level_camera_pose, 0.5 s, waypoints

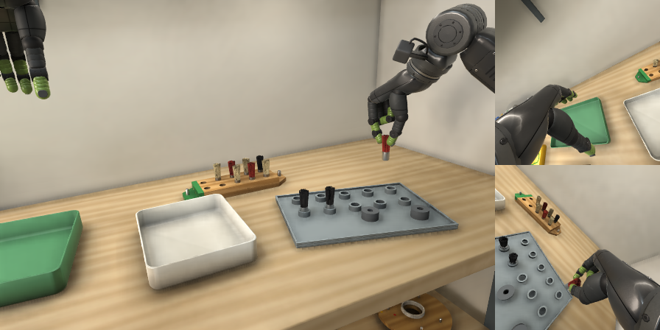R 262 196 665, 0 100 0, -52 0 86, 3, tips 15 34 124, 16 58 125, 6 45 63, -10 42 56, -22 42 51. L -278 33 459, 0 100 0, 57 0 -82, 96, tips 15 12 123, 21 -106 124, 4 -106 125, -13 -107 122, -28 -104 102. Camera 322, -2 33 94, 100 7 0
R566549416500600500448500586003t500500500i500500500m500500500r500500500l500500500 L431508365500600500557500418096t500500500i500500500m500500500r500500500l500500500

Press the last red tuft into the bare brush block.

R544548420500600500435500576000t502518494i503481492l501499500 L430508365500600500556500417096
